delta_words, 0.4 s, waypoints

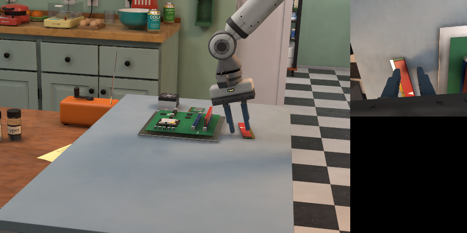R 186 454 1481, 25 97 -5, -95 26 17, 30. Camera 480, 1 28 96, 100 -3 0

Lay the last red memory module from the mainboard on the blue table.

R left 30 up 37 away 6 tipaway 1 tipleft 3 close 10
